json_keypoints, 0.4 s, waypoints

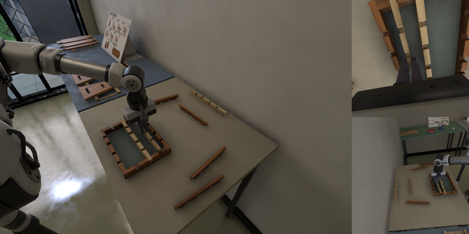R 578 170 55, -1 0 -100, -100 5 1, 7. Base. Camera 391 -282 542, 46 59 -67, 78 -62 -1
{"arm": {"points": [579.0, 169.8, 174.6, 591.9, 169.0, 54.5, 564.8, 170.3, 54.7]}, "base": [0.0, 0.0, 0.000]}

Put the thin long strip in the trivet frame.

{"arm": {"points": [579.2, 169.9, 168.7, 588.6, 169.3, 48.7, 568.4, 170.3, 48.8]}}
